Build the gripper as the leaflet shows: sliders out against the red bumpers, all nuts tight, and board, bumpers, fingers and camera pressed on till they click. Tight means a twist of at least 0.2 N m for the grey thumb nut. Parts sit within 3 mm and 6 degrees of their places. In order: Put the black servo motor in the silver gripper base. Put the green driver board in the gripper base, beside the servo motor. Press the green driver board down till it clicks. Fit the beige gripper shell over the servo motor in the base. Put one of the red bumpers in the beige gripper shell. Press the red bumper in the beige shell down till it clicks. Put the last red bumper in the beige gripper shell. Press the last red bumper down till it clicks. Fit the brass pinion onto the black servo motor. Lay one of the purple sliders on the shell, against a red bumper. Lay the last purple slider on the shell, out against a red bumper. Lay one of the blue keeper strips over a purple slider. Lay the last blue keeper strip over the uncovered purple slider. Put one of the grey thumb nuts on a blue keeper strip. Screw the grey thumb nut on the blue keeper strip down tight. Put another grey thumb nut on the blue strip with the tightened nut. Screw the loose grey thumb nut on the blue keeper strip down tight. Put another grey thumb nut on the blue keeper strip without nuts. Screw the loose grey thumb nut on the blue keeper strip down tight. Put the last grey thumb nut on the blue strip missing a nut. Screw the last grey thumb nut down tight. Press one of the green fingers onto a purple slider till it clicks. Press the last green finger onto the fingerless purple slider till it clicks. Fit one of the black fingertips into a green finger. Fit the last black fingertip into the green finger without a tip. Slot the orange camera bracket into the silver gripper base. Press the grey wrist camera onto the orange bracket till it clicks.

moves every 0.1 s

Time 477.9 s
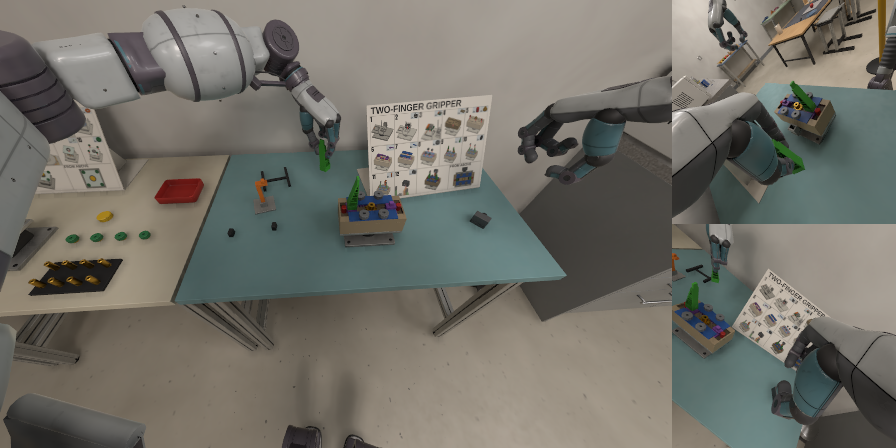C551 R595565337500600500473500596014t524534633i526582635m509554593e670531221 L493590391506600499414506551004t521459652i524426654m509444578e390529330 E511551

L538493473499520500500e530497514
L538492473499520500500e530499513
L537493473499520500500e533499514
L537494474500520500500e534498513
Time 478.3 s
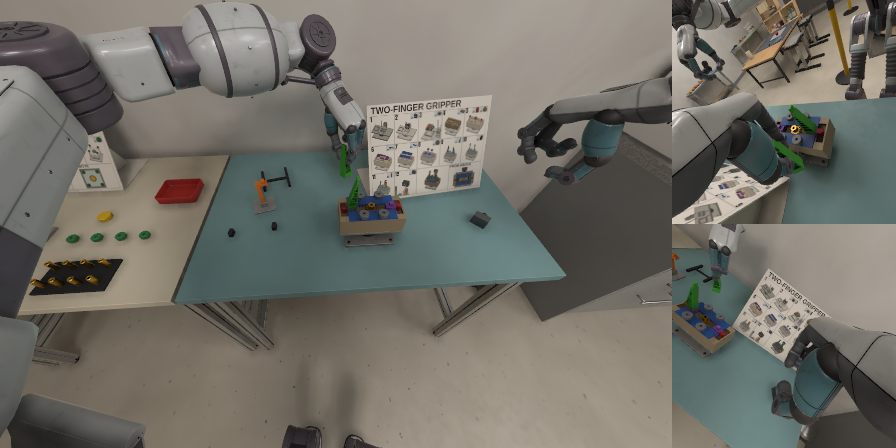C551 R595565337500600500473500596014t524534633i526582635m509554593e669531221 L508588380506600497432506573004t521459652i524426654m509444578e402529336 E511551

L537495474500520500500e535498512
L538496473500519500500e536498511
L538496473500519500500e539498511
L538497473500520500500e541500510
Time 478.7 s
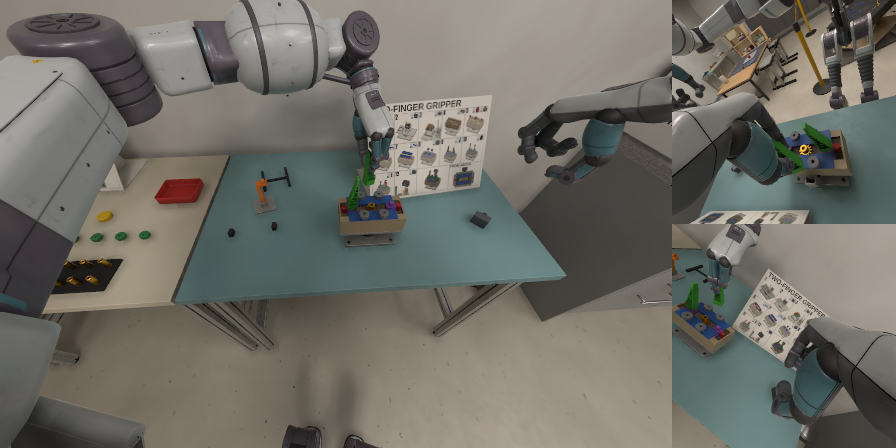C551 R595565337500600500473500596014t524534633i526582635m509554593e670531221 L523586370505600497454505589004t521459652i524426654m509444578e416527341 E511551

L536501474499519500500e542501509
L532505478499517500500e537502506
L526508482500514500500e532503505
L518512487500511500500e523506503
